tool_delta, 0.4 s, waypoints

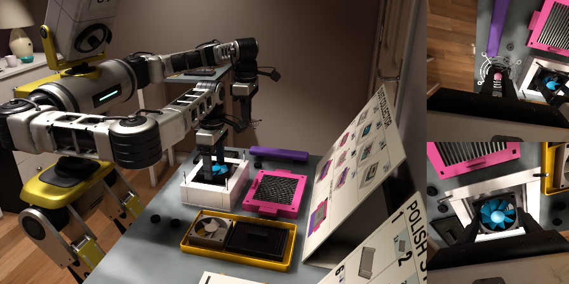R -22 476 853, 0 100 0, -35 0 -94, 79. L 77 408 1019, 0 100 0, -36 0 -93, 16. Base. Camera 1351, -2 43 90, 100 6 0

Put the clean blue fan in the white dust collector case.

R502500502500500500494 L500500500500500500494 B500500500
